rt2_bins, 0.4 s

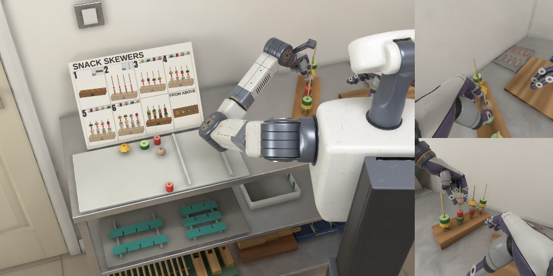R 535 -93 153, -3 48 -88, 94 32 14, 96, tips 15 -12 123, 21 106 124, 4 106 125, -13 107 122, -28 104 102. L 607 66 166, -9 -49 -86, -98 19 0, 10, tips 15 -30 125, 15 -66 125, 7 -44 66, -10 -41 59, -21 -40 53. Base. Camera -840 372 1261, 72 3 -69, 2 -100 -1

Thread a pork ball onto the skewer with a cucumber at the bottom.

0 128 128 128 128 128 128 0 128 128 128 128 128 128 128 128 128 128 128 128 128 128 128 128 128 108 128 128 128 255 128 128 128 128 128 128 128 128 128 128 128 128 128 128 128 128 128 128
